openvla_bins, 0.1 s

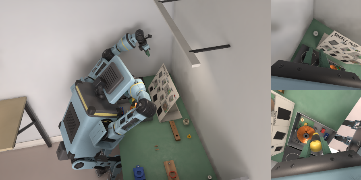R -20 85 1718, 9 72 69, -66 56 -50, 31. L 105 -306 1919, 34 59 73, 44 58 -68, 22. Base. Camera 1454, -8 -72 -68

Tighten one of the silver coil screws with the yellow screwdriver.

128 128 128 128 127 127 50 128 128 128 128 128 128 51 128 128 128
